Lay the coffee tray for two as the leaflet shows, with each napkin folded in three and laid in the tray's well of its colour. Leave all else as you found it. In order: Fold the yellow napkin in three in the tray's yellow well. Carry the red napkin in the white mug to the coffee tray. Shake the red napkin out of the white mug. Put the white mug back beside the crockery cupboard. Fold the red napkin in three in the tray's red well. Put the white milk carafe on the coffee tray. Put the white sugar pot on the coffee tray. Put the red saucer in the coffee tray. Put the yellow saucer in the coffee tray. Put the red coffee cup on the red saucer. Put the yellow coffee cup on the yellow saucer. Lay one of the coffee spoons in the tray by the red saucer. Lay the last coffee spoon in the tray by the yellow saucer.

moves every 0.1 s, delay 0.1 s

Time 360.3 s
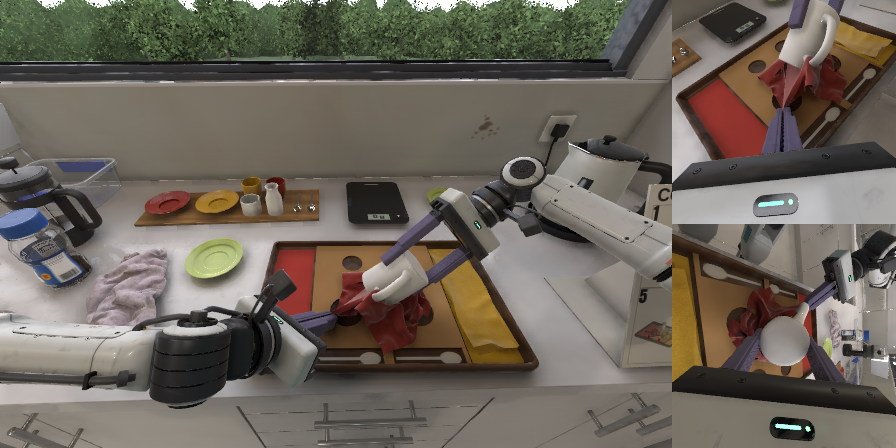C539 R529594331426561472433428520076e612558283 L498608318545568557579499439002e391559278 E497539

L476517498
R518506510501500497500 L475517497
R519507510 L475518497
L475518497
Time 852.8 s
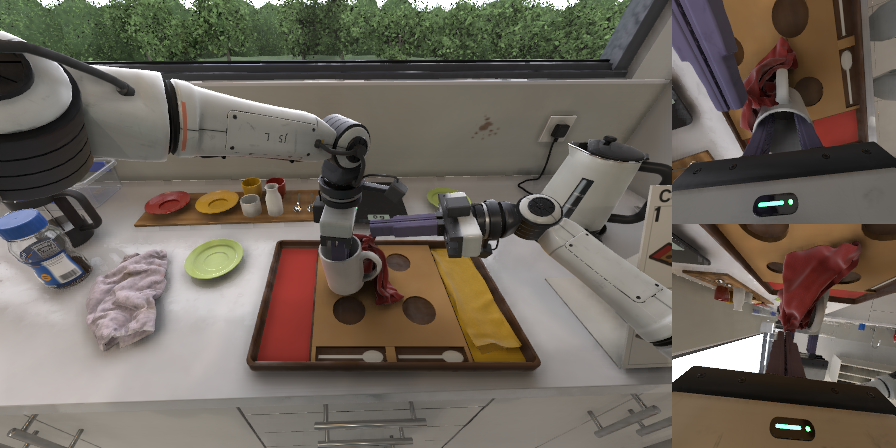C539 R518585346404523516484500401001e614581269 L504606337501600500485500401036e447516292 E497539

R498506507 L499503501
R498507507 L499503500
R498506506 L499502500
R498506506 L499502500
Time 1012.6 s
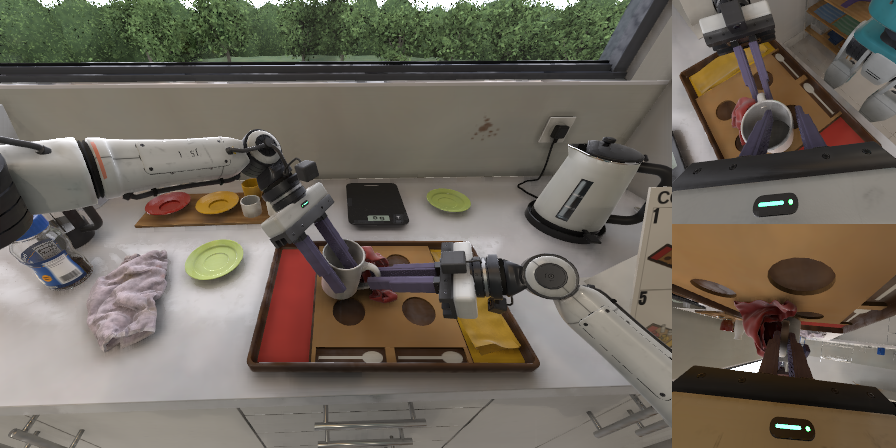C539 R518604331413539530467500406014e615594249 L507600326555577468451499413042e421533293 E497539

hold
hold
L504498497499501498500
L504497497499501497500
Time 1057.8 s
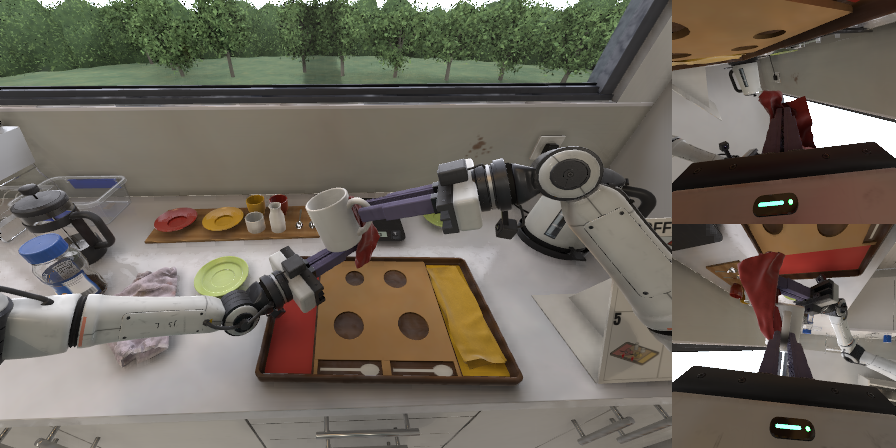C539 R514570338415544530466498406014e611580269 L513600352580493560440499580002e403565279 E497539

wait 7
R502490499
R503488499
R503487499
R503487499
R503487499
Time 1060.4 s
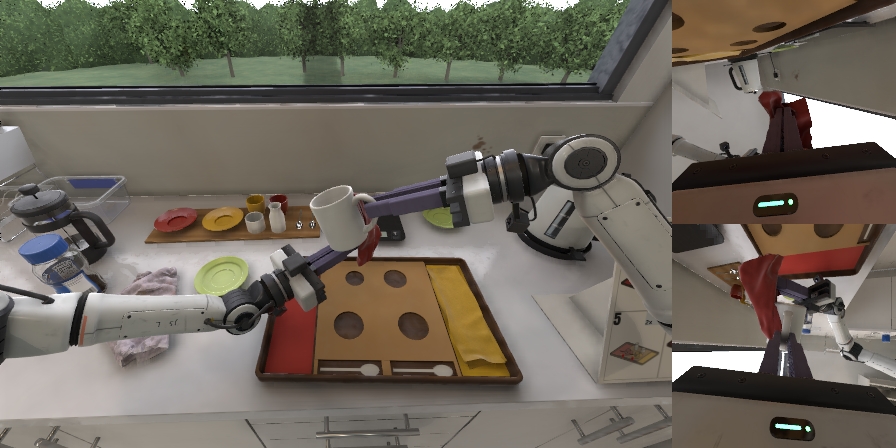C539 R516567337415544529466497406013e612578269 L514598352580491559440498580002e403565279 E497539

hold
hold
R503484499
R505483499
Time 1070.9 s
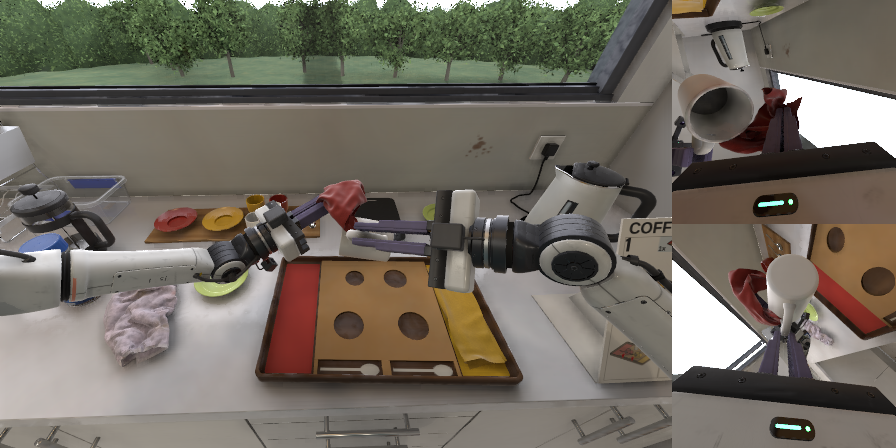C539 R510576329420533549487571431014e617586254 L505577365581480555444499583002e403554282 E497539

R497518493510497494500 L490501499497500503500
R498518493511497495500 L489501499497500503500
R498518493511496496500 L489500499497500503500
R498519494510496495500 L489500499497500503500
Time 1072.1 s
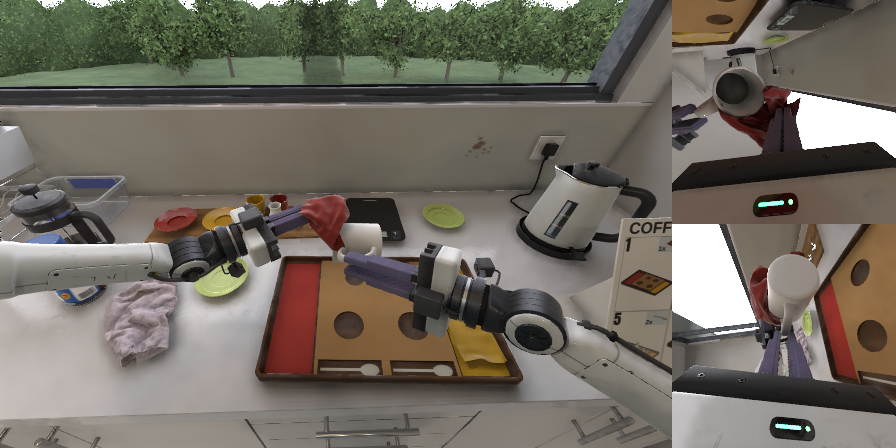C539 R507589327417516553502596474014e620588244 L496581359584497553447500584002e393545276 E497539

hold
hold
R502509495499498496500 L496496503499499500500
R502510494500498494500 L496497501
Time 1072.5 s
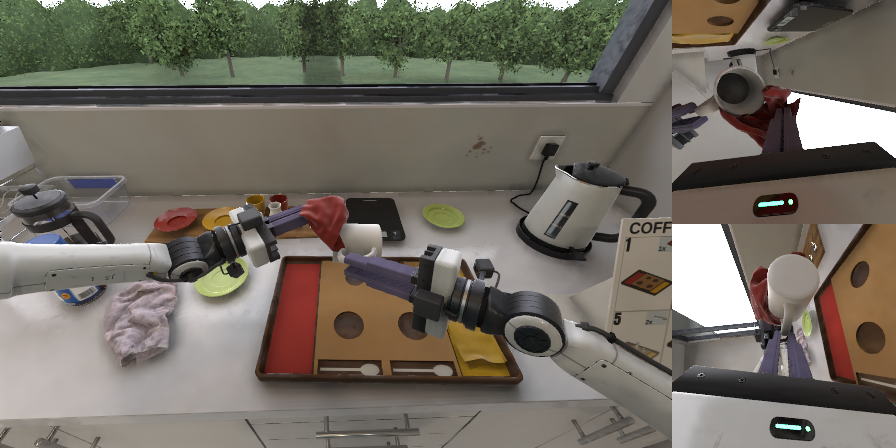C539 R507589327416517552503597474014e621587244 L496582359585498553447500585002e393545276 E497539

R504511493502497492500 L495499498498499501500
R505512493503496490500 L495501496498499502500
R506513493503495489500 L495501494498499503500
R507513493503495488500 L495502493497499503500
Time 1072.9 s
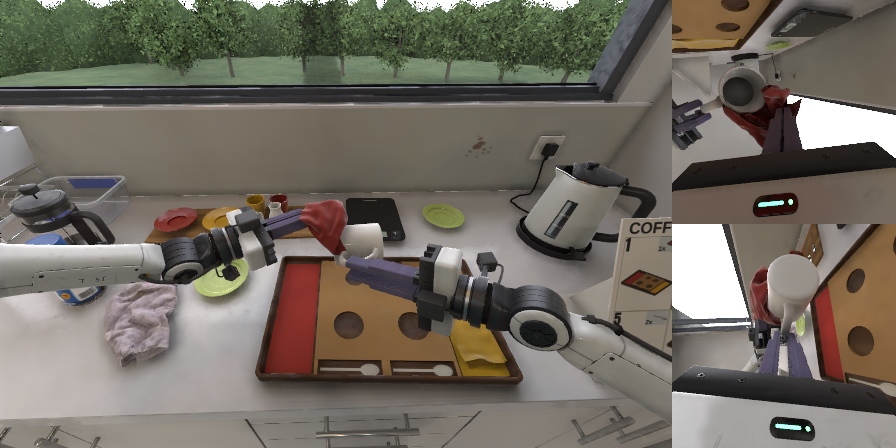C539 R509591325416523549515597480014e623583246 L495583356585502553447500585002e391543275 E497539

R507513494504496488500 L495502492497499503500
R507512494504496488500 L496503492497499503500
R507512494504495488500 L496504492498500504500
R507512495504495488500 L498504491498500504500
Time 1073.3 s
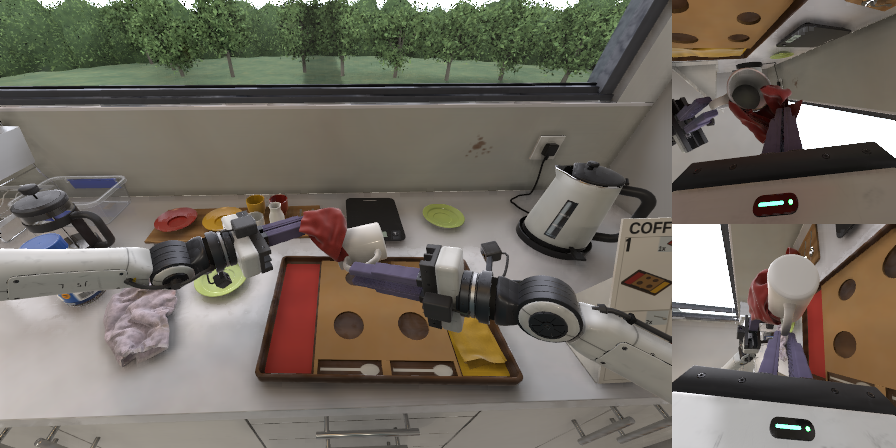C539 R511593324417533546531594488014e625579248 L494586352584509553447500585002e388542272 E497539

R508512496504496488500 L498504491497500503500
R508512496504496488500 L499504491497500503500e496496497
R508512496504496488500 L500505491498500504500e496496496
R509512496504496488500 L500506491498499504500e495499496
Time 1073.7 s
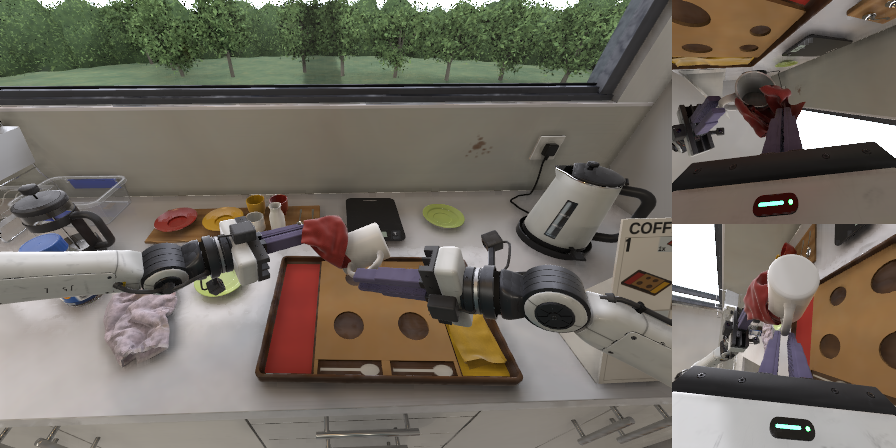C539 R513596323420542544545589497014e626576249 L494588347584516552447500585002e386541270 E497539

R509512495504496488500 L500507490497499503500e496502496
R508511496505496489500 L501508490497500503500e496503496
R508509498505496489500 L502507491498500504500e497506496
R508509498505496489500 L503507490498500504500
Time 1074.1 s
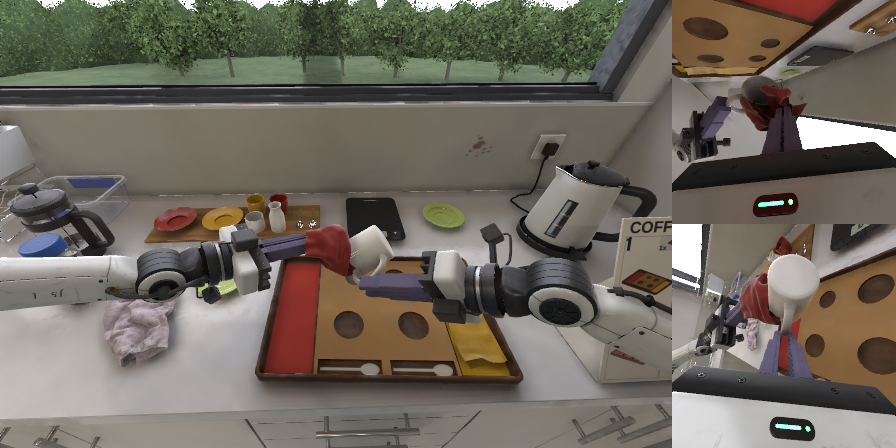C539 R516599322425552542559581506014e627573250 L495592343582523552446500584002e384542268 E497539

R508508498505496489500 L503508490497500503500
R508508498505496489500 L504509489497500504500
R507507499505496490500 L505508490498501504500
R507507499505496490500 L505509490498501504500
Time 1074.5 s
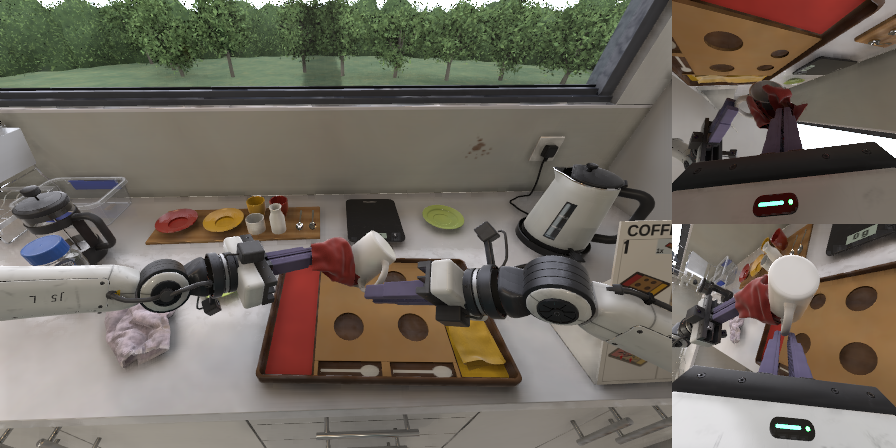C539 R519604321431560541570570515014e627573252 L497597338581530551447500585002e385541269 E497539

R507506499505495490500 L505510490497500503500
R506506499505495490500 L504509491497500504500
R506507499506496490500 L505510491497501504500
R507507499506496490500 L505511492497500504500
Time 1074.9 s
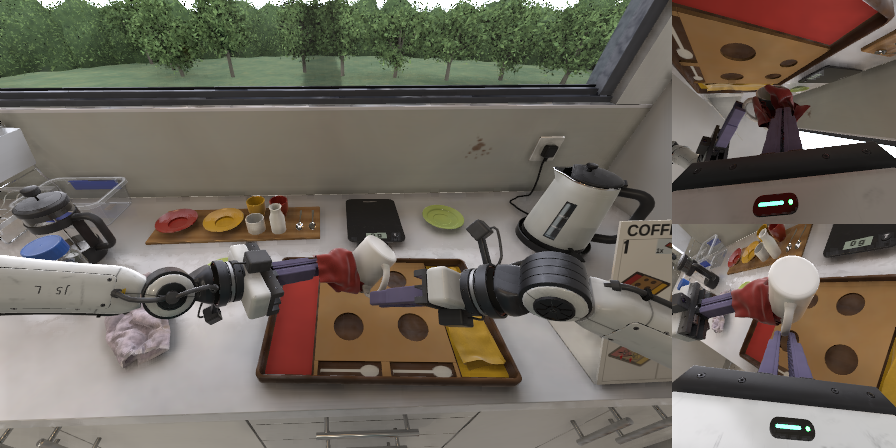C539 R522608321438567541578557525014e626572254 L499602334579536549447501585002e389535273 E497539

R507507499505496490500 L505511491498500504500
R507506499505496490500 L506511491498500504500
R507506499506496490500 L506511491497500504500
R507506499506496490500 L506511492497500504500e512492507
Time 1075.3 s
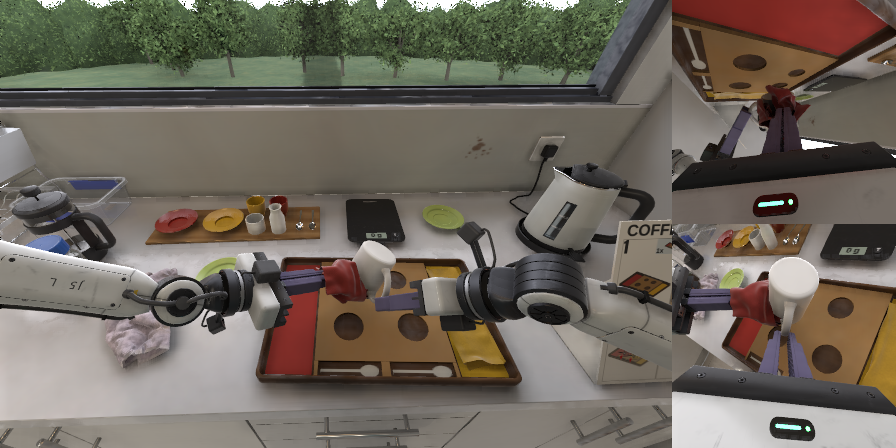C539 R525611320447573543584542534014e625572256 L502607331577543547447501585002e396529277 E497539

R507506499505496491500 L506510492497501504500e511494506
R508506500505495491500 L506510492497501504500e512493507
R508506500506495490500 L506510493498500504500e514493508
R508508500505496490500 L506511493498500504500e514494507
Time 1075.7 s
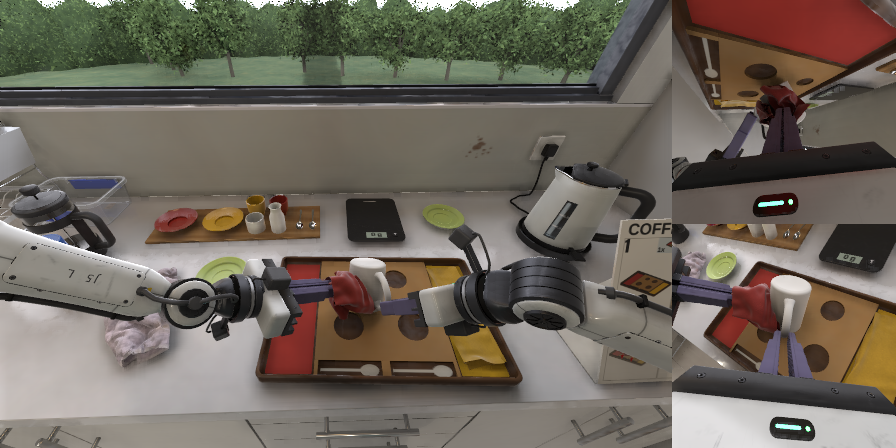C539 R528613320454577545586526543014e625572257 L504611327574549545448501585002e401526281 E497539

R508508500504496490500 L507510493498500504500e514494507
R508508500504496489500 L507510493497500504500e515494507
R507508500505497489500 L507510493497500504500e515494507
R507508500504497490500 L507510493497501504500e515495506
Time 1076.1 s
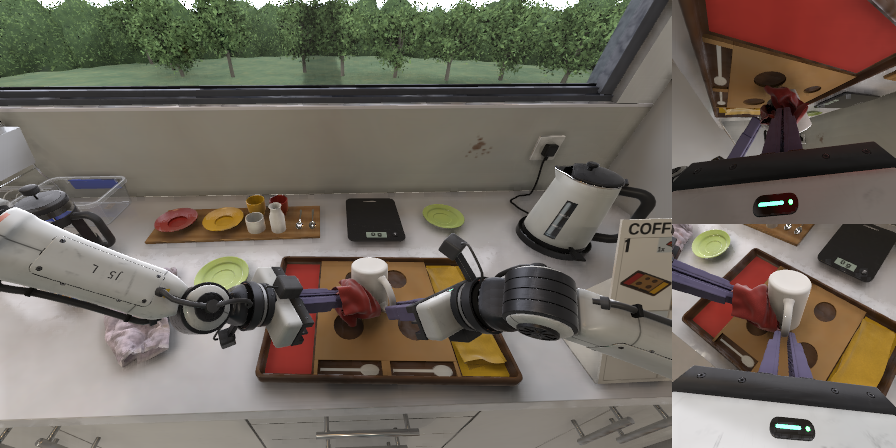C539 R531616320464579549586509550014e623573259 L507615324571555543447501585002e408523284 E497539

R507507501504496491500 L507509494498501504500e515495506
R506507501503496491500 L506508494498500504500e514496505
R505504500503498493500 L504506495498500503500e511497504
R503502500502499495500 L503504497e508497502
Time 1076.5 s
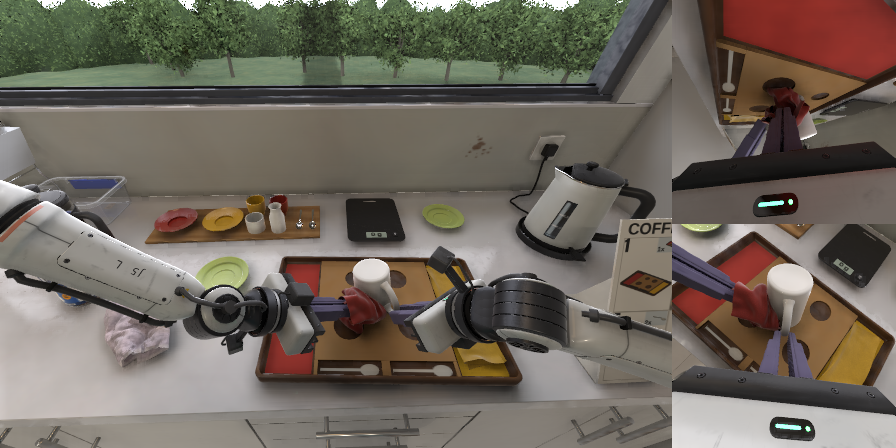C539 R532615326471581552584496554014e621570265 L509616327569561540448501586002e412518292 E497539

R501501500 Le504499501
hold
L500500500
hold
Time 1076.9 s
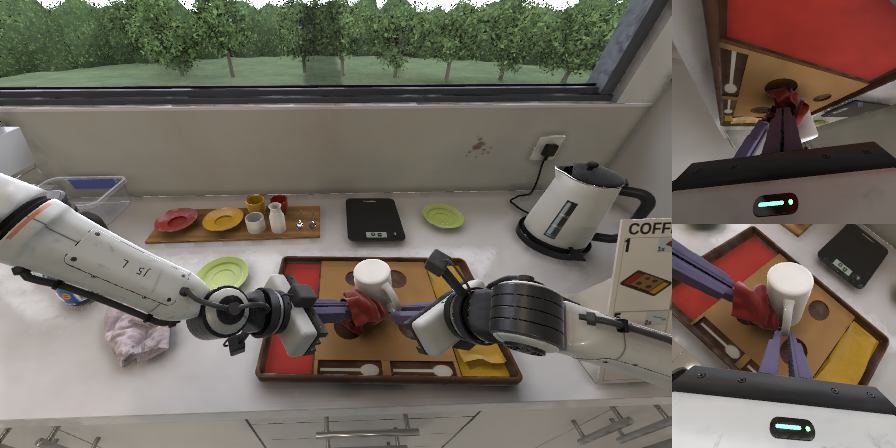C539 R532615325472581552584494555014e621570266 L509616327569561540448501586002e414518292 E497539

hold
R501502500
R501504501
R501505501
R501504501
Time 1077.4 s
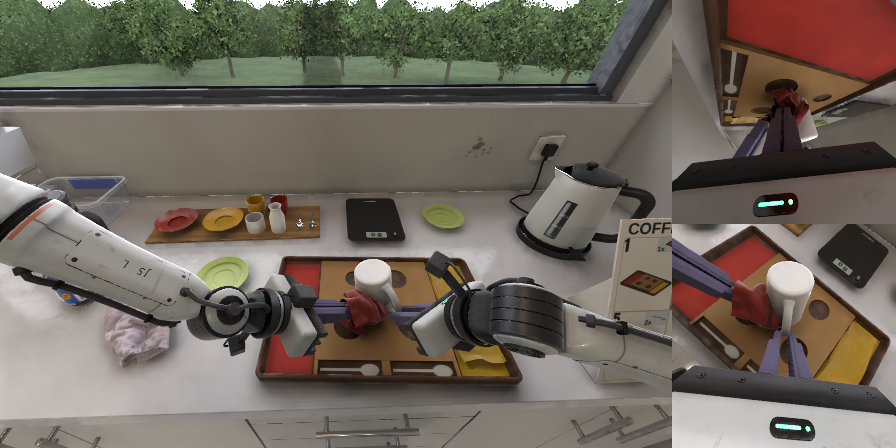C539 R533616326472581552584494555014e621570265 L509616327569561540448501586002e414518292 E497539

R501504501
R502505501
R502505501
R502505501
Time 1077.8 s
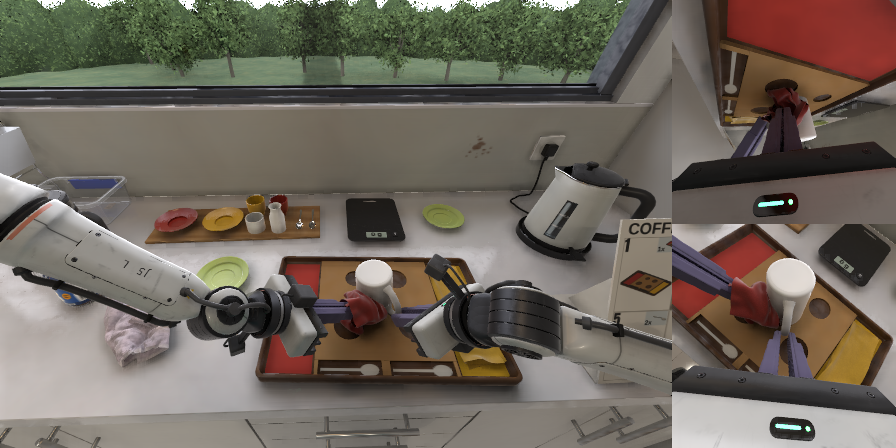C539 R533618326472581552583494555014e622571264 L509616327569561540448501586002e414518292 E497539

R502505501
R501505501
R501505501
R501505501
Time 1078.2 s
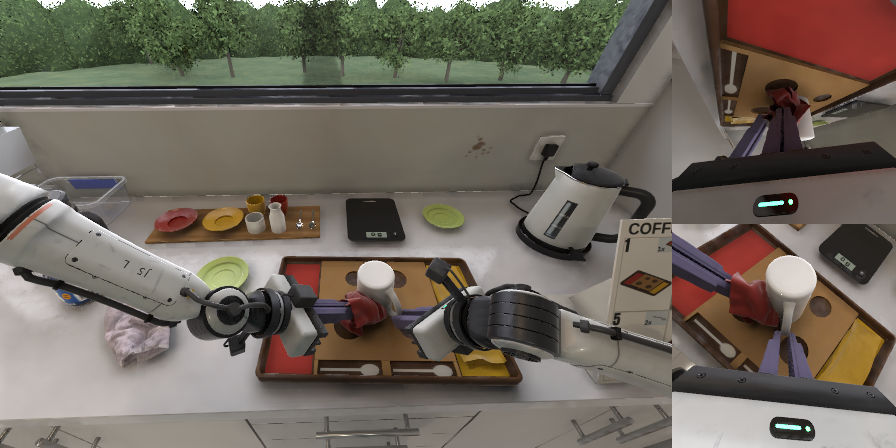C539 R533620326471581552584495555014e622571263 L509616327568561540448501586002e414518292 E497539

R500499500500500500500
R500498500500500499500
hold
hold
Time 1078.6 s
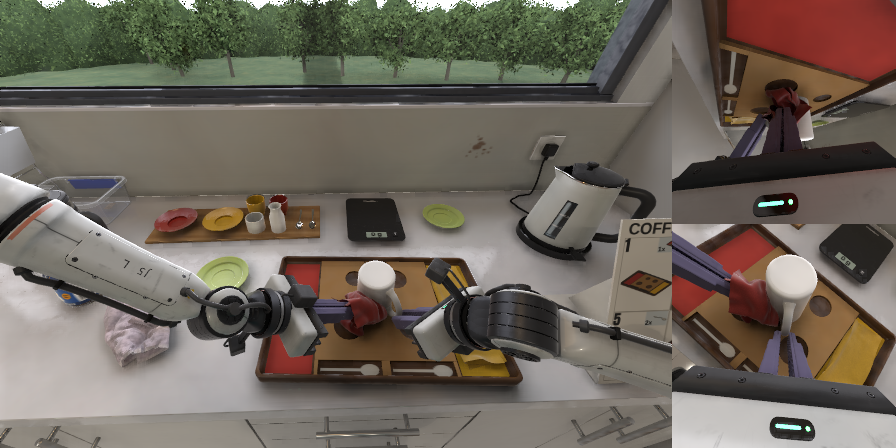C539 R534623320472581551583494555014e623574258 L510619321568561540448501585002e415521286 E497539

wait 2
R499500500500500500518
hold
R500500500
hold
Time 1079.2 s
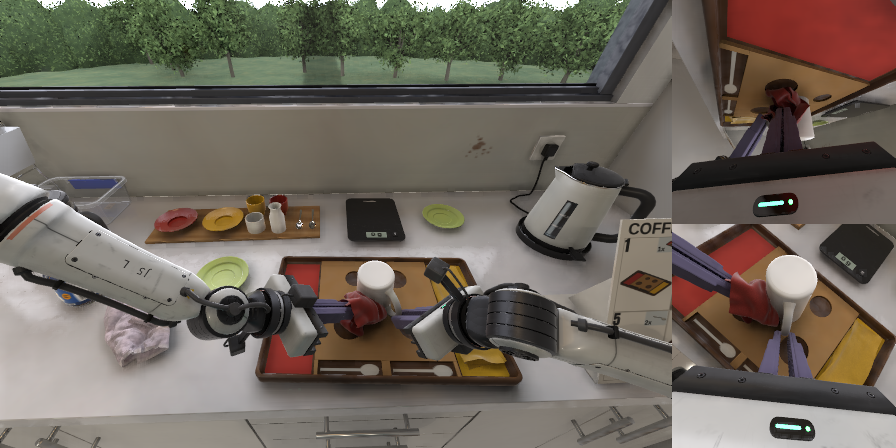C539 R533620326472581551583494555032e621571264 L509616327569561540448501586002e414518292 E497539

hold
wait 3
R501499499
R502497498500501499508
R503493496498503499500
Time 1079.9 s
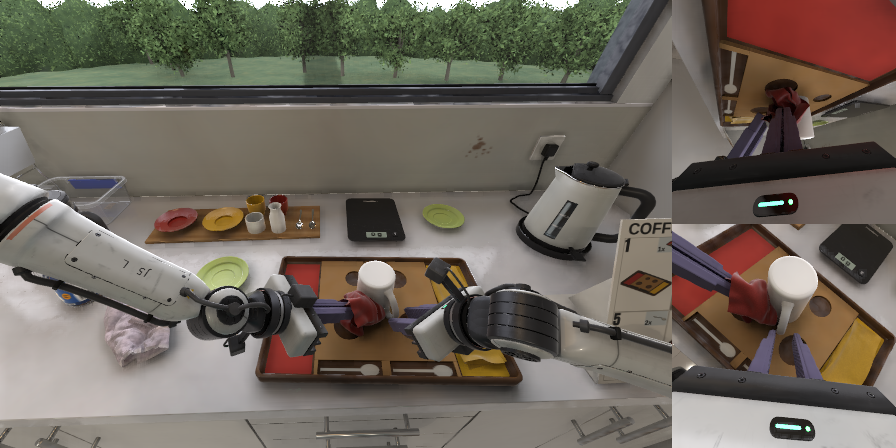C539 R535622320473581551584494555032e623574259 L510619321568561541448501585002e415521286 E497539

R502488495496505500520
R501482496494508500500
R500477498492512500516
R500476498490514500500
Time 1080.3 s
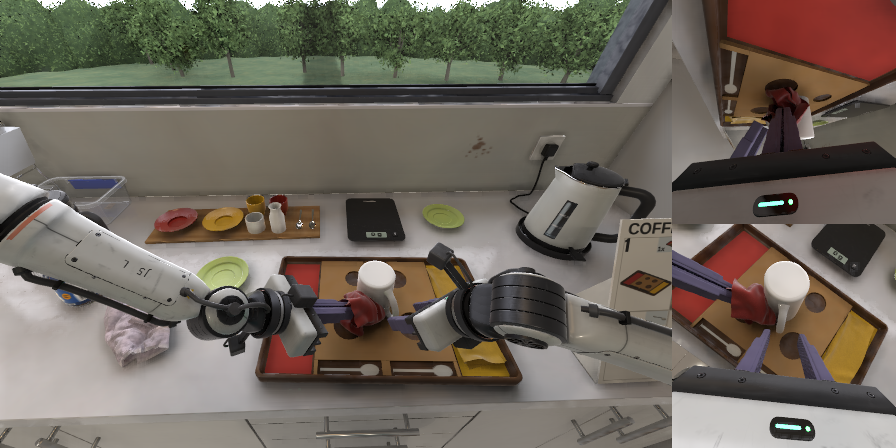C539 R534612324479585547590498544068e618570270 L509616327568561540448501586002e414518292 E497539

R499477499490514499508 L500500500
R498480501490513499500 L501500499
R496484504490513500508 L501501498
R494488508490514500500e478489525 L502501497
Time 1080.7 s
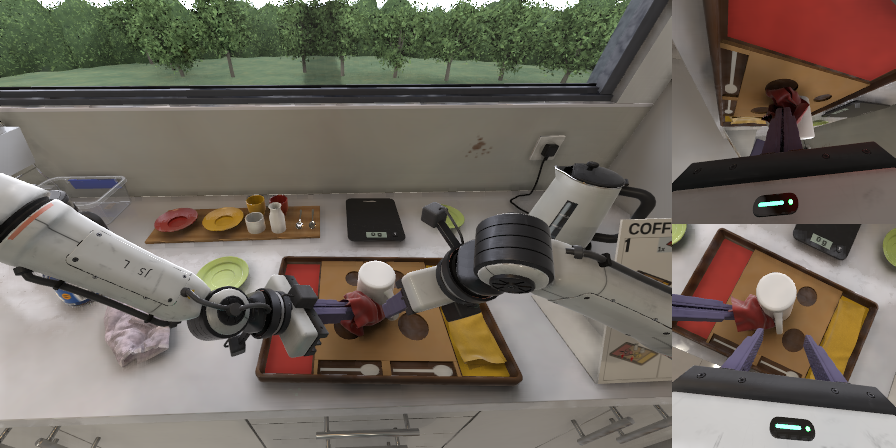C539 R534603325488592537597503524084e609569281 L510616327568561540448501586002e414518292 E497539

R493491510490514499508e480483525 L502501496e500503501
R493493512491513499500e481481523 L502501496e500503501
R492494513491513500504e482482520 L503501496e501503501
R492494513490514500500e482481518 L504501495e501503501
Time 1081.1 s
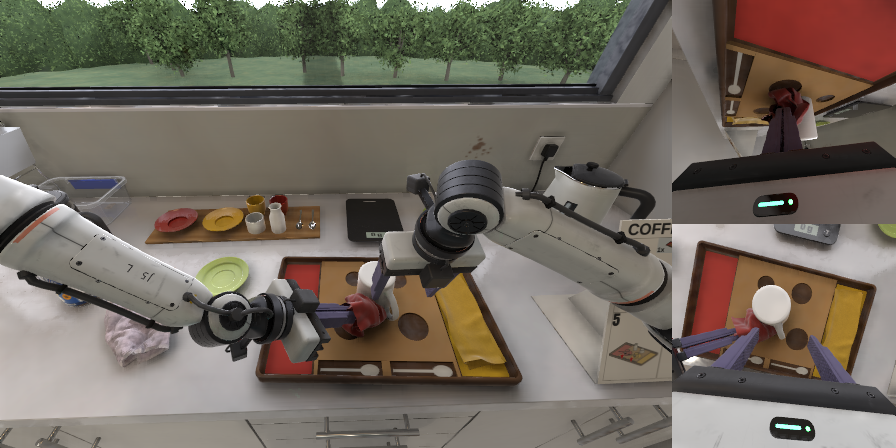C539 R531603324495597525600504503096e601565286 L512620319568561541448501585002e416522287 E497539

R492494513490514500508e482481517 L503501495e500503501
R491494513491513500500e483481515 L503501495e499504500
R491494513491513500508e482481514 L503502496e499505500
R491494513491513500500e481481512 L502502496e500503501
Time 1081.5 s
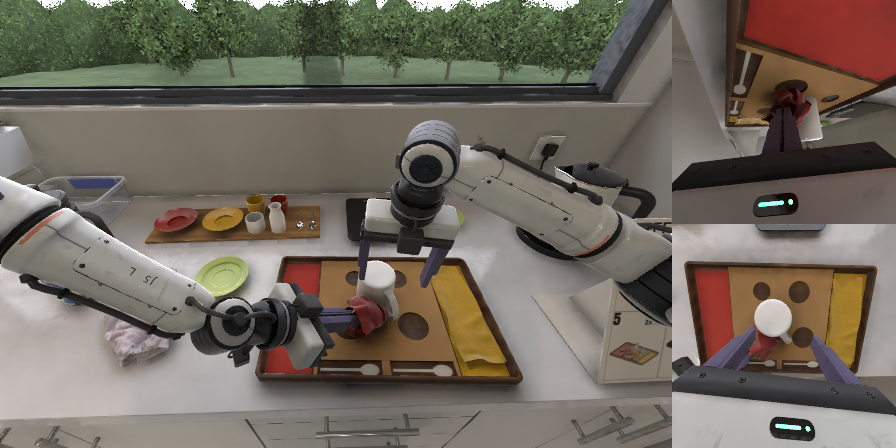C539 R528600330499599510598502482112e593556293 L513620317568561541448501585002e416524287 E497539

R491496513492513500500e482481510 L503501495e501502502
R492503511495509500500e487485507 L504502494e502504502
R494509509497504500500e492490504 L504503493e502505501
R496509507e496496502 L504502494e500506501
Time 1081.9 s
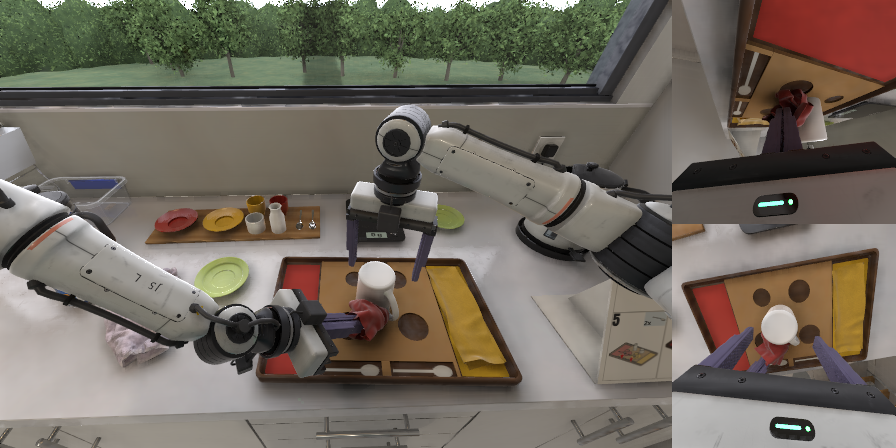C539 R524599340501600501595499468112e585547302 L514619321568561540448501586002e415523294 E497539

R497506504 L503501496e499505501
R499504502 Le498503500
L500500500
hold
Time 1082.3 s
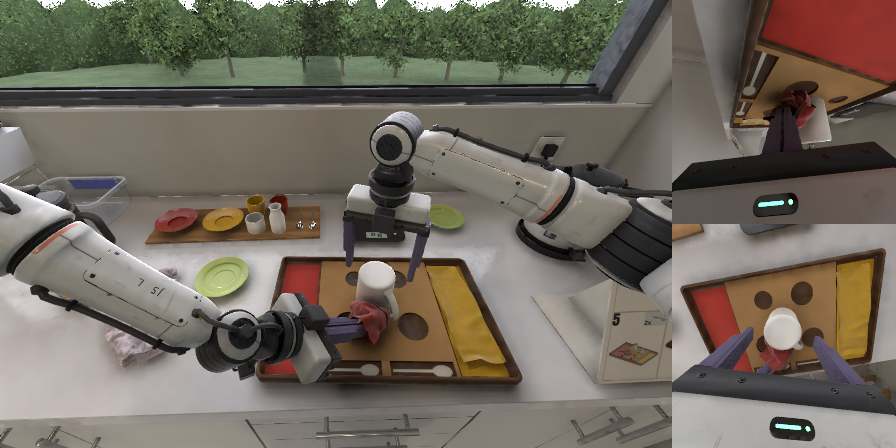C539 R523600341501600501595500468112e585547302 L514619320569561540448501586002e415524294 E497539

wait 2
L500500500
hold
R500502500
R500505501
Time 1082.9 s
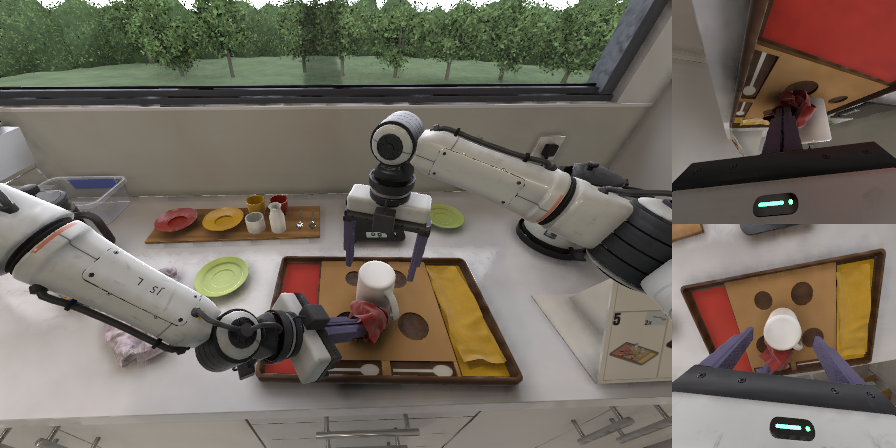C539 R524603336500600501595500468112e586550296 L515622314568561541448501585002e416527288 E497539

R500511501500500501500
R499518501501500501496
R500522501
R500524501500500500492
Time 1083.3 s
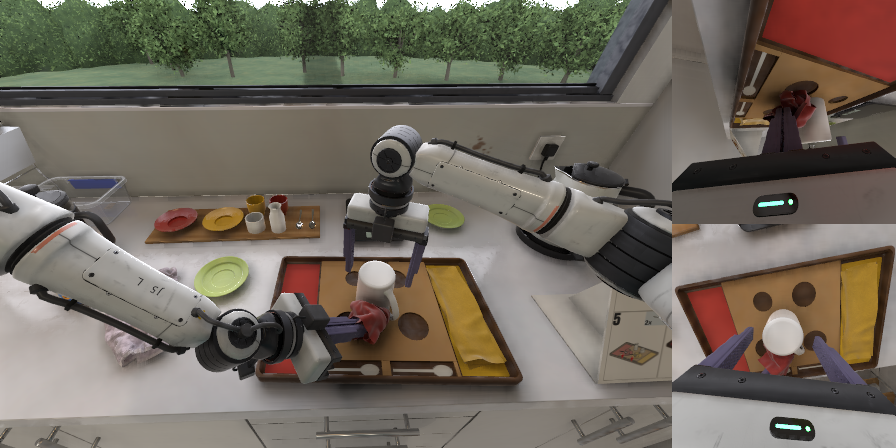C539 R524610336500600502595501468112e586554296 L515622314568561541448501585002e416527288 E497539

R499525500
R499524500
R500518500
R500512500
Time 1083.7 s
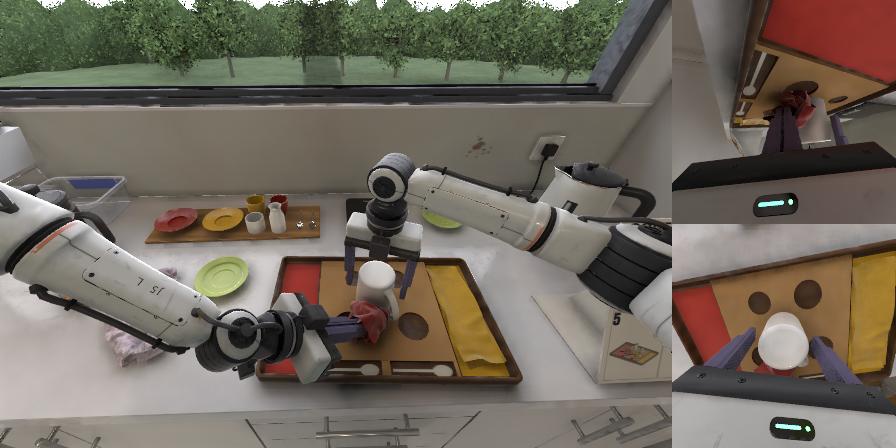C539 R524620336500600501595501468104e586558295 L515622314568561541448501585002e416527288 E497539

R500506500
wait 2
R500500500500500500460
R500500500500500500460
R500500500500500500460
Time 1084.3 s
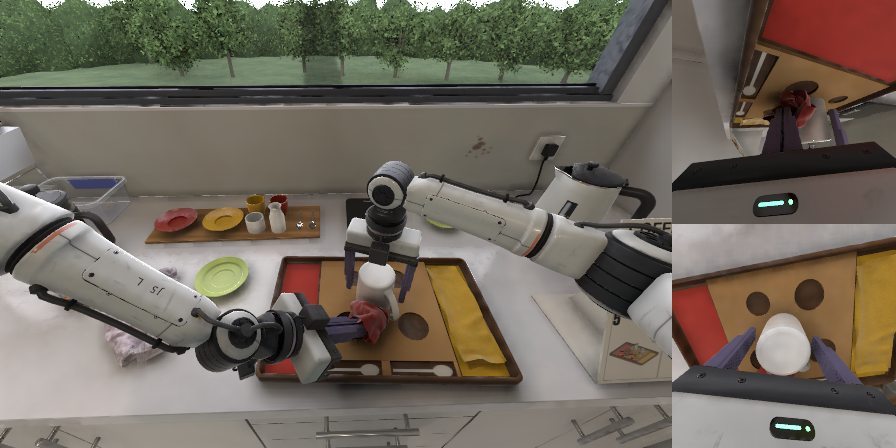C539 R524622336500600501595501468104e586559295 L515622314568561541448501585002e416527288 E497539

R500500500500500500460
R500500500500500500460
R500500500500500500490
R500500500500500500490
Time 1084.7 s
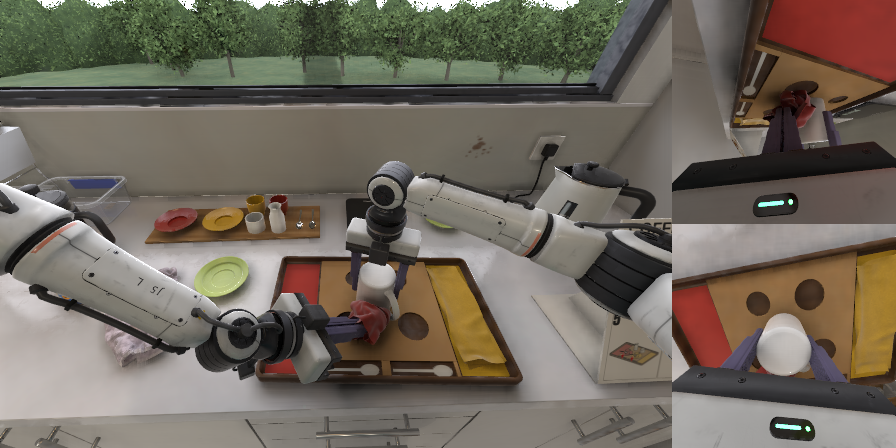C539 R523619342499600501595501468077e585556300 L514619320569561540448501586002e415523294 E497539

R500500500500500500490
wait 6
R501499500 L500498500
R501497500 L499494501
R501493501 L499489503
R501489502 L499486503
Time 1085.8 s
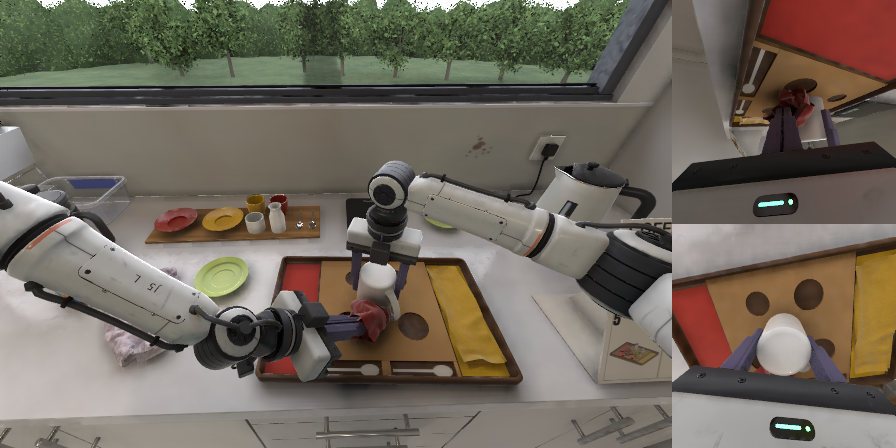C539 R524621336499600501595501468077e586559295 L515619315568561541448501585002e416524287 E497539

R502487502 L498483503
R503486501 L498482504
R503486501e503490501 L498481504
R502487501 L498481504
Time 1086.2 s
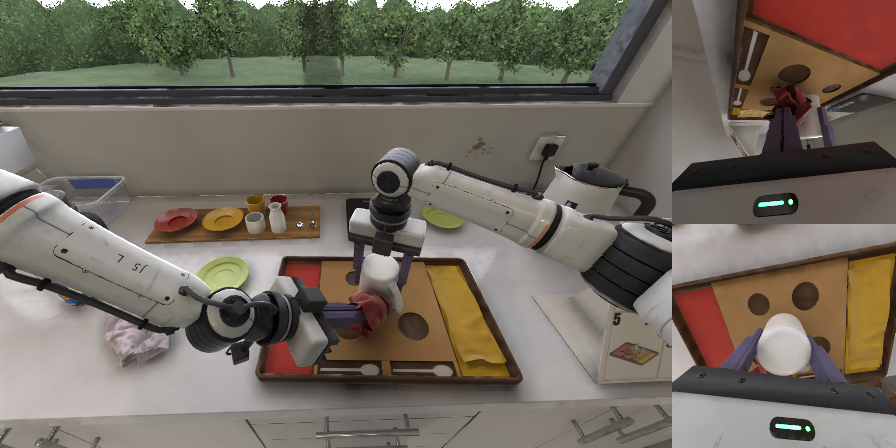C539 R525615337499600501595501468077e587556295 L514612316568561541448502585002e415517285 E497539

R502488501 L498482504
R502490501 L498485503
R502493502 L499489502
R501495501 L499493501
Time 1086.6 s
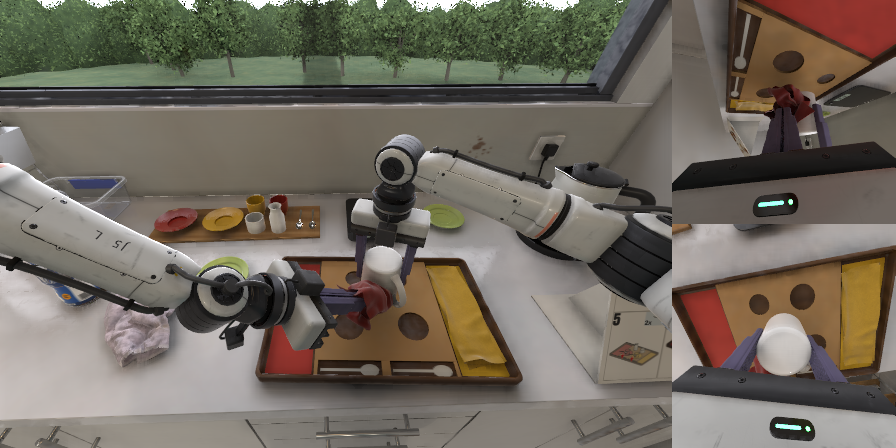C539 R526611337499600501595501468077e587554295 L513605318568561540448501585002e414511282 E497539

L500496500
L500498500
hold
hold
hold
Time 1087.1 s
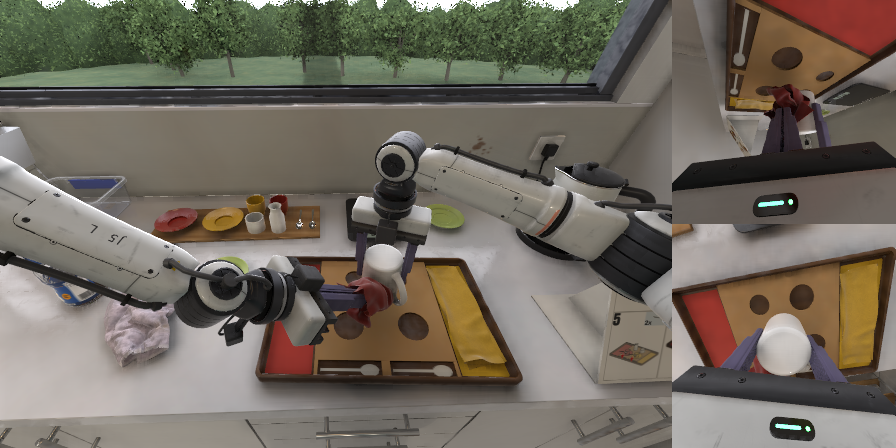C539 R526611337499600501595501468077e587553295 L514604318568561540448501585002e414510282 E497539

R502501501
R504502502
R504502502
R504502502
R504503502
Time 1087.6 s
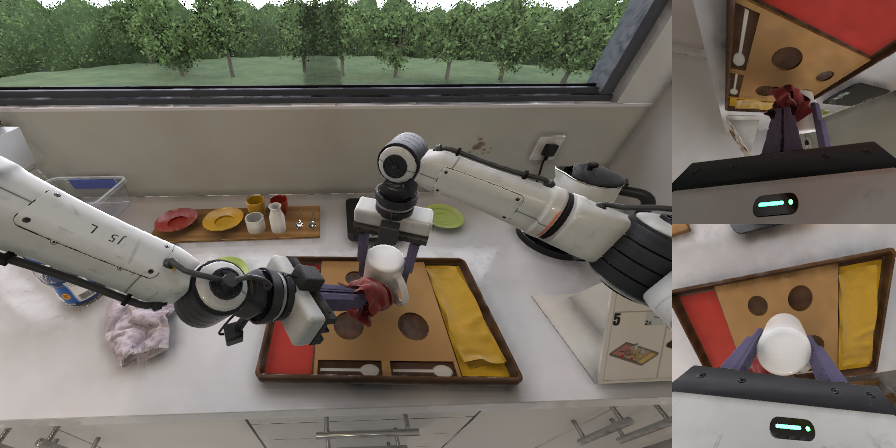C539 R527612338499600501595501468077e588554295 L514605318568561540448501585002e414510282 E497539

R504503502 L499499499
hold
hold
R501500501
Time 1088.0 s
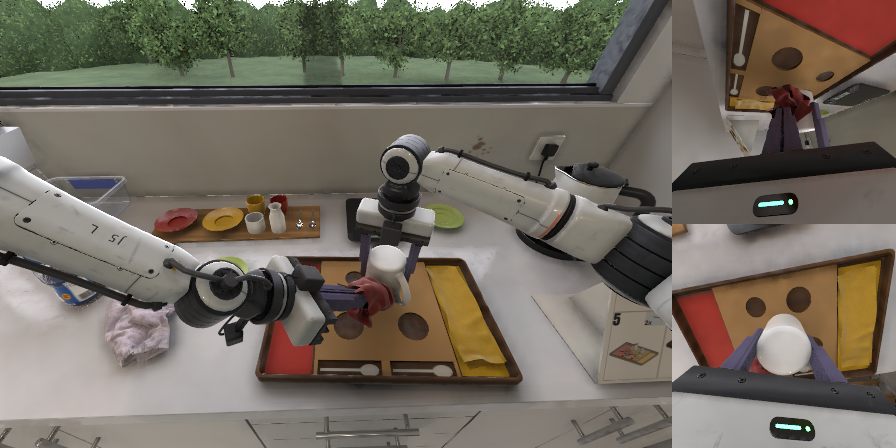C539 R528612338499600500595501468077e588554295 L514605318568561540448501585002e414510282 E497539

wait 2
R502501501
R504502502
R505503503
R505503503
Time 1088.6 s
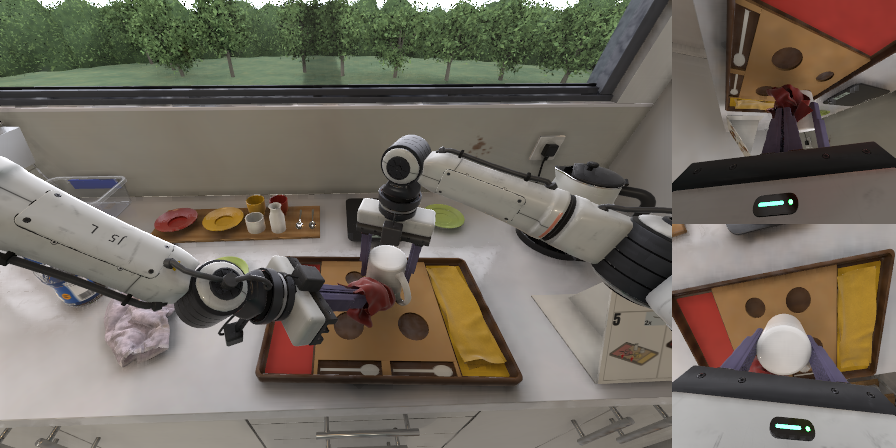C539 R528613339499600500595501468077e589554295 L514605318568561540448501585002e414510282 E497539

R505503502
R506504502
hold
hold
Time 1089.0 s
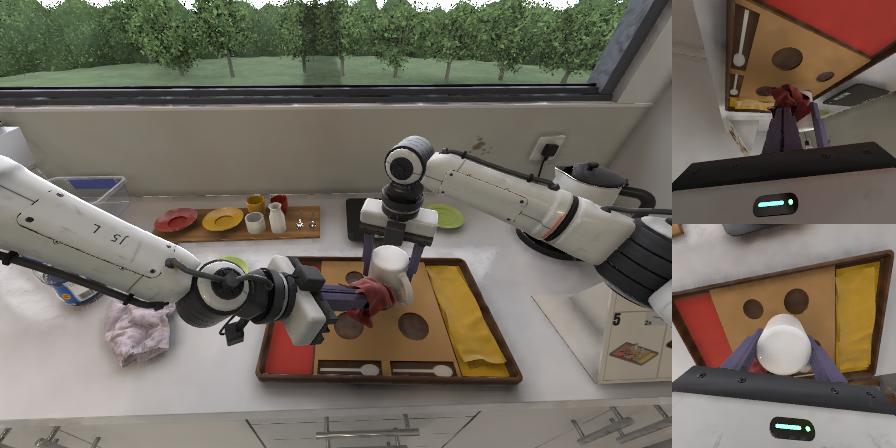C539 R530613339498600500595502468077e590555294 L514605318568561540448501585002e415510282 E497539

R503502502
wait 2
R505503502
R506504503
R507505504
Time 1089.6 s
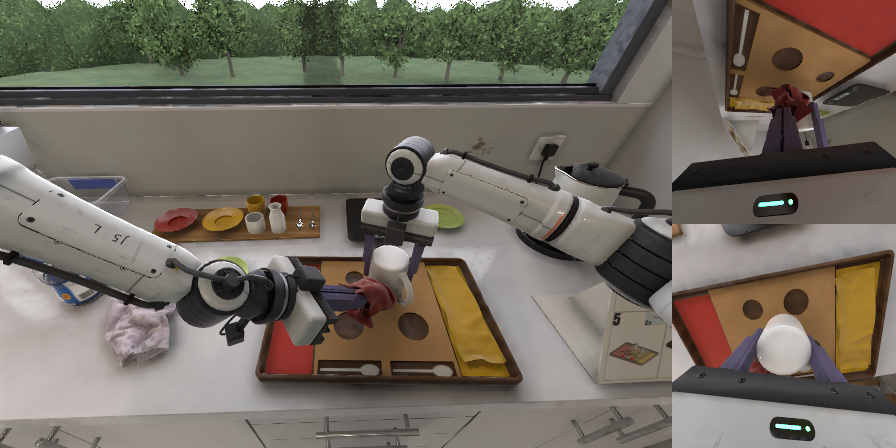C539 R530614339498600500595502468077e590555294 L514605318568561540448501585002e415510282 E497539

R507505504
R508506504
R509506504
hold
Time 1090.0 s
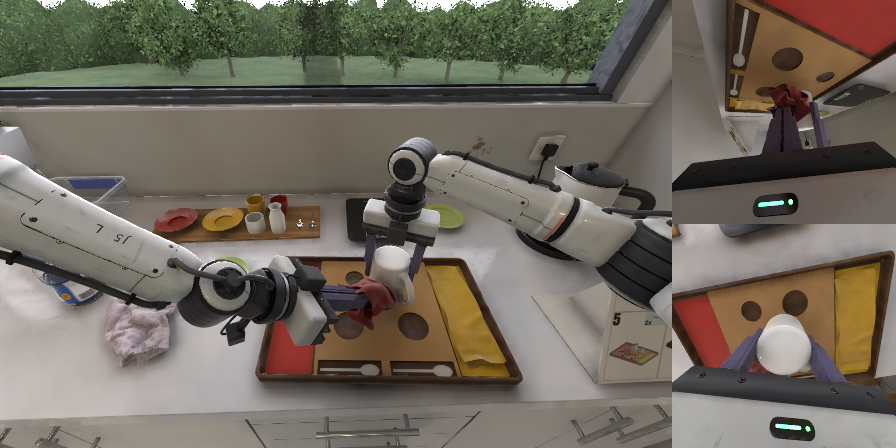C539 R531615340497600499595502468077e590555294 L514605318568561540448501585002e415510282 E497539

hold
hold
R508505503
R510506504
R510507504
